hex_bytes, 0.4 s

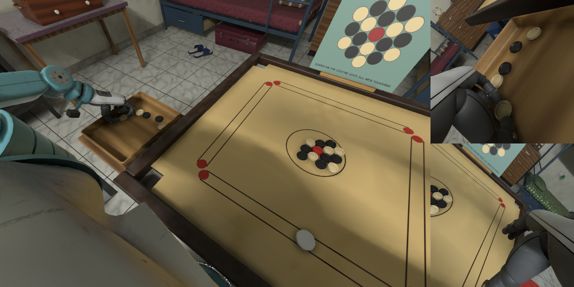R 397 271 50, 0 100 0, 67 0 74, 96, tips 15 -12 123, 21 106 124, 4 106 125. L -343 480 463, 0 100 0, -79 0 -61, 15, tips 17 -26 106, 18 -67 108, 7 -45 64. Camera 1141, 0 81 59, 100 0 0

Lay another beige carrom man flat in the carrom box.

800800800800800800000800800800800800800800800800800800800800800800CB28008308087FE7BA808800800800
